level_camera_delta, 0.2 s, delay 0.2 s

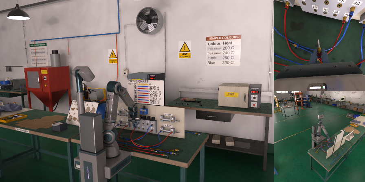R -35 670 2072, 8 93 36, 98 -1 -19, 14. Base. Camera 1625, 0 16 99, 100 3 0

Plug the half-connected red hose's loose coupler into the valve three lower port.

R550542541505529499486 B500500500
